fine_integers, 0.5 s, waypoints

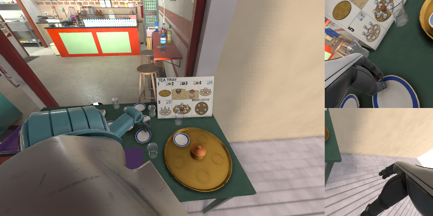R 383 -277 211, 0 0 -100, 100 0 0, 96, tips 15 -12 123, 21 106 124, 4 106 125. L 305 526 31, -12 -7 -99, -83 -54 14, 2, tips 15 -37 124, 21 -54 125, 5 -54 124. Base. Head 52 42. Camera 84 66 673, 46 59 -67, 79 -62 0
38280,-27678,21070,22207,22221,1,9600,1503,-1191,12311,2122,10562,12426,404,10615,12531,30538,52582,3056,26544,-14347,-1053,220,1545,-3694,12357,2128,-5427,12496,453,-5402,12412,0,0,0,9077,7333

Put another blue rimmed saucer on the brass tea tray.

38287,-27667,21068,22207,22221,-2,9600,1501,-1189,12311,2123,10560,12426,403,10614,12531,30525,52633,3254,26566,-14380,-1023,0,1721,-5433,11698,2016,-4298,12009,470,-4999,12196,2,-4,0,9072,7332
